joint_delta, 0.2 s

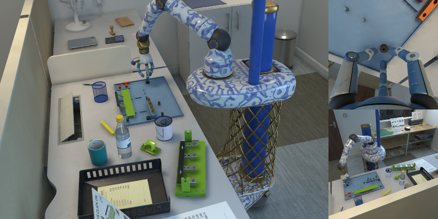R joints 48 57 -9 88 13 37 26, 362 -420 64, -1 0 -100, 1 -100 0, 30, tips 0 -23 147, 20 11 146, -20 12 147. Torso joints 593. Base. Camera 635 1588 1106, -15 -83 -54, -97 22 -6

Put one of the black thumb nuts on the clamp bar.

R501514500491503495503501t500500500i501500500m500500500 B500500500
